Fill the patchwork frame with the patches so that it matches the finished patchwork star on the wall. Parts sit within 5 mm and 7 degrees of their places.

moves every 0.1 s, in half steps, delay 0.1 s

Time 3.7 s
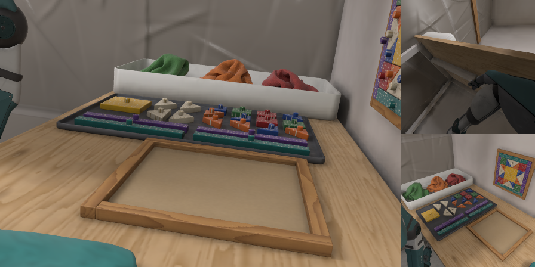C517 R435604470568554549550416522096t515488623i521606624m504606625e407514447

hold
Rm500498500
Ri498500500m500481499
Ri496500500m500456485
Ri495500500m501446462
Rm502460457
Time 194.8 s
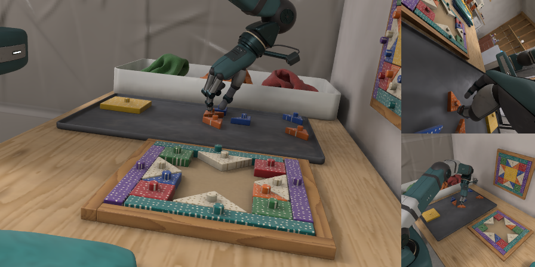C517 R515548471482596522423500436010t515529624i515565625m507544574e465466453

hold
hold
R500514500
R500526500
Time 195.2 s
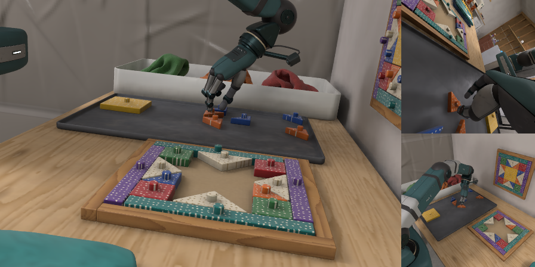C517 R515548470481596522423500436010t515529624i515565625m507544574e465466453

R499526501
R499516501
R497508500
hold
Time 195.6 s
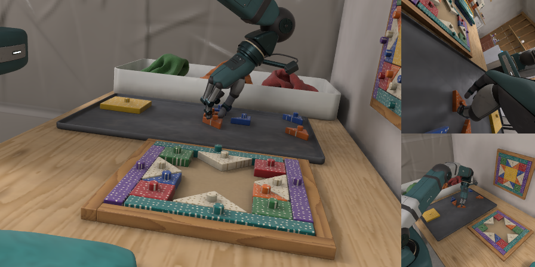C517 R515552471481596522423500436010t515529624i515565625m507544574e466469454

hold
Rt500505500i500496500
hold
Rt500505500i500496500
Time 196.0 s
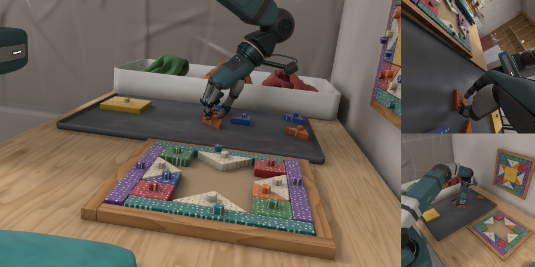C517 R515553471481596522423500436007t515531624i515563625m507544574e466469454

Rt500505500i500496500
Rt500502500i500496500
Ri500499499
Rt501504499i501497499m500500498
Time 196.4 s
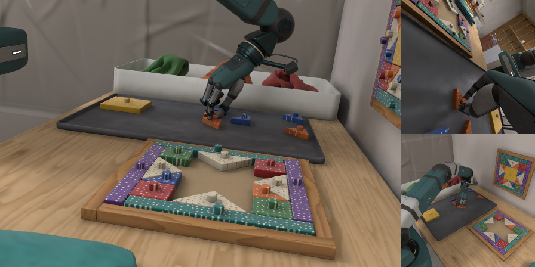C517 R515553471481596522423500436003t514534625i515560626m507544574e466468454

Ri500498499m500500497
Rt501505499i500496500m500500497
R500500500m500500497
R500498500m500500497
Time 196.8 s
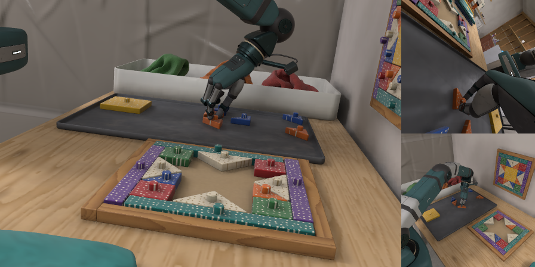C517 R515553471481596522423500436002t514535625i516560626m507544572e466468454

R500492500i501496499m500500497
R501484501t501505499i501495499
R501468501
R500460500
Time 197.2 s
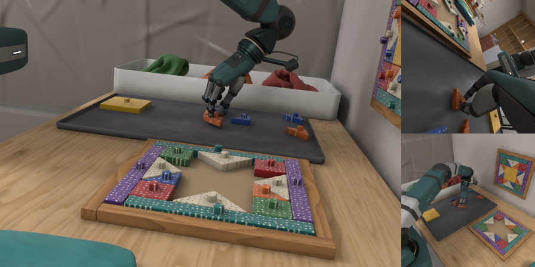C517 R515551471481596522423500436001t515535625i516559626m507544569e465468453

R500470500
hold
hold
hold
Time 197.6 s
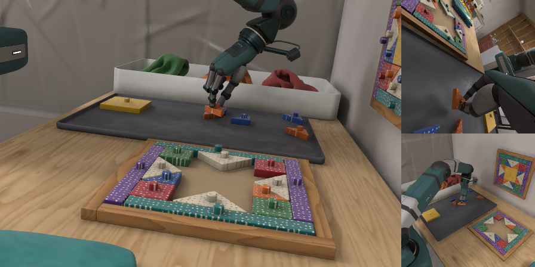C517 R515545471481596522423500436001t515535625i516559626m507544568e464465453

R502480489506498497500
R505462470514494491500
R509464424532484480500
R511478380545472468500
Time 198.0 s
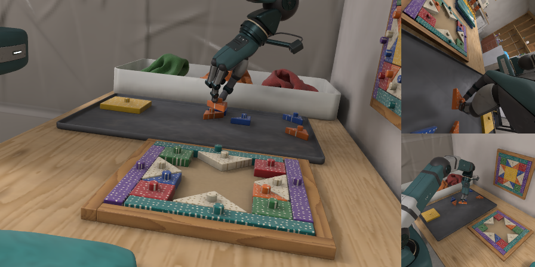C517 R516541467485595528425508434001t515535625i516559626m507544568e463459451

R509484358547464456500
R504484358538458451500
R499484367528454448500
R496488370517452445500
